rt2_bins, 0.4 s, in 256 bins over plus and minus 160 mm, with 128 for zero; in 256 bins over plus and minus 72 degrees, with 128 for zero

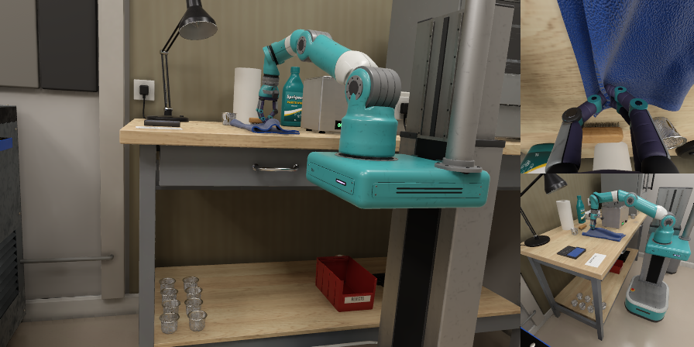R 162 -557 932, 3 -14 -99, 100 6 2, 0, tips 0 -6 123, 10 2 124, -10 4 124. Camera 546 859 976, -25 -95 -16, -97 25 5

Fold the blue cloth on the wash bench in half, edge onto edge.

0 126 127 126 129 128 128 255 128 128 128 128 128 128 128 128 128
